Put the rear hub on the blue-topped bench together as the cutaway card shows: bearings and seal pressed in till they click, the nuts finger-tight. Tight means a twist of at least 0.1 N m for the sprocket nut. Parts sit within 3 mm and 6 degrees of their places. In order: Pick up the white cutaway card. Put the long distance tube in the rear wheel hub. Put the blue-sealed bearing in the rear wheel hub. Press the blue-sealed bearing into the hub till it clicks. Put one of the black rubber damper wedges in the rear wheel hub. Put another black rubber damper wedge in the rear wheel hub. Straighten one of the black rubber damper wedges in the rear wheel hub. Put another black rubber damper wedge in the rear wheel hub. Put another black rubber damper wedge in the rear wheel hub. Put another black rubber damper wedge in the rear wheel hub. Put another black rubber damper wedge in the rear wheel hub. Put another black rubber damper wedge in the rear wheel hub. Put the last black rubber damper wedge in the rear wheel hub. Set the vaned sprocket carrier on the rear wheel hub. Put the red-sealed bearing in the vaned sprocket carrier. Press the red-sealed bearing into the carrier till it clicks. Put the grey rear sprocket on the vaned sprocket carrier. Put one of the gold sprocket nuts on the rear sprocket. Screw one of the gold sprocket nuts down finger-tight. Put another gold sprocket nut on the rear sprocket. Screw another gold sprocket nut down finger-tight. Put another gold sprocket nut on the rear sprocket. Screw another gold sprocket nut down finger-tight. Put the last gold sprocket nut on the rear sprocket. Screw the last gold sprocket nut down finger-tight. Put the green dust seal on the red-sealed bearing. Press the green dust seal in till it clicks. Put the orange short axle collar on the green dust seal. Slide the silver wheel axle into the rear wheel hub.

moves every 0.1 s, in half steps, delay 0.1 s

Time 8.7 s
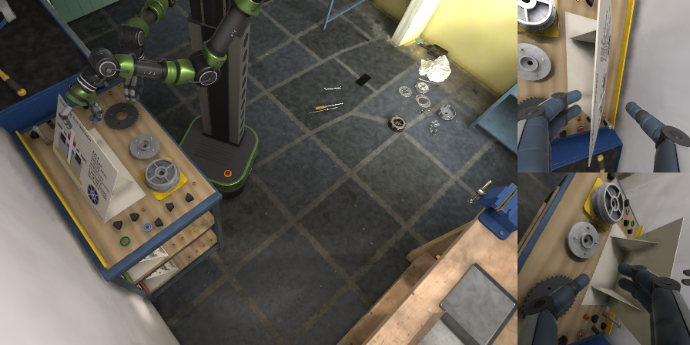C563 R398776467488568428488427433040t500471646i512528647m488528647e418740579 L369749417471592474431461439062t500540646i512461646m488461646e470739476

L506538500497500503500
L502562499495500505500
L497572497494498508500
L489576491492498508500
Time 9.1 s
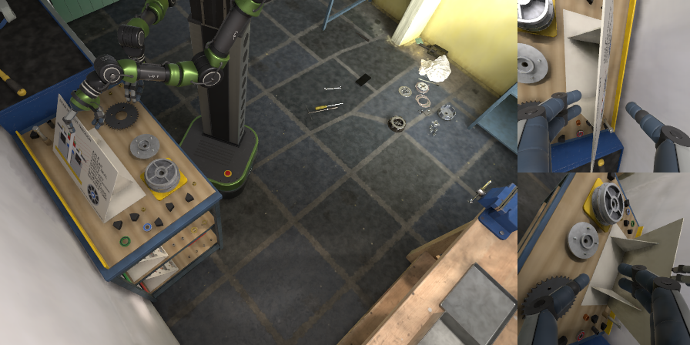C563 R399776467487568428488427433040t500471646i512528647m488528647e418740579 L369758416468591472432458440062t500540646i512461646m488461646e473742477

L485570485490500509500
L483558484490500509500
L485548485492500508500
L491530490
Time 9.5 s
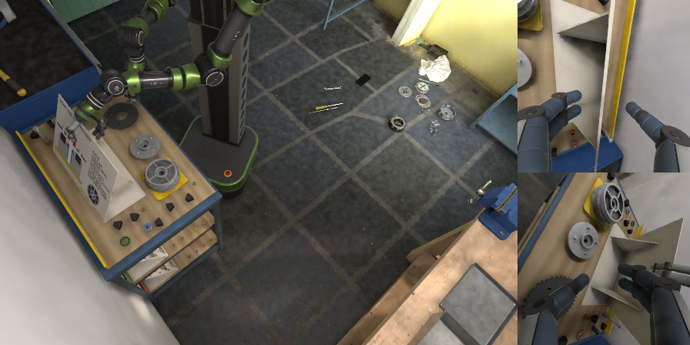C563 R399776467487568428488427433040t500471646i512528647m488528647e418740579 L366769414465588468434452442062t500540646i512461646m488461646e475743478

hold
hold
L503498503501500502500
hold
